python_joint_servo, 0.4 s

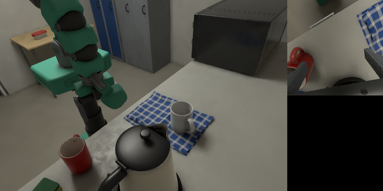R joints -1 9 21 22 -42 21 15, 534 -175 1040, 0 0 -100, 28 96 0, 110. Torso joints 396. Camera 974 -391 1438, -58 54 -61, 73 68 -10
arm.servo_j([-0.019, 0.166, 0.373, 0.379, -0.725, 0.371, 0.260])
arm.gripper.move(0.110)
torso.move(0.396)

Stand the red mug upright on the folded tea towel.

arm.servo_j([-0.007, 0.200, 0.430, 0.304, -0.729, 0.408, 0.106])
